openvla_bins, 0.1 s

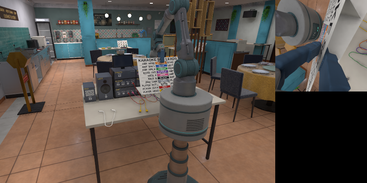R 204 -241 1407, 13 98 -15, -21 17 96, 2. Base. Camera 1511, -1 -93 -36

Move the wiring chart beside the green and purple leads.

128 128 128 128 128 128 1 131 111 128
